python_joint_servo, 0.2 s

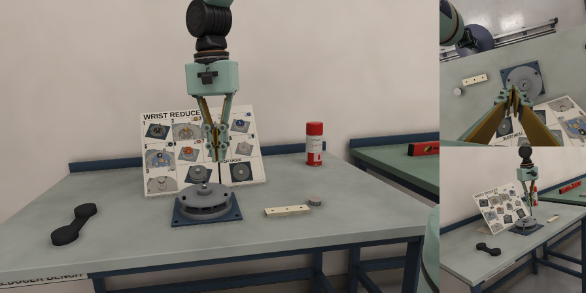R joints 54 26 125 0 29 59, 378 -478 170, 0 0 -100, 92 -39 0, 4. Torso joints 153. Base. Camera 428 221 367, -8 -97 -25, -99 9 -6
arm.servo_j([0.940, 0.449, 2.183, -0.006, 0.509, 1.036])
arm.gripper.move(0.004)
torso.move(0.153)
base.move(0.000, 0.000, 0.000)

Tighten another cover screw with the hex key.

arm.servo_j([0.941, 0.455, 2.169, -0.007, 0.516, 0.721])
arm.gripper.move(0.000)
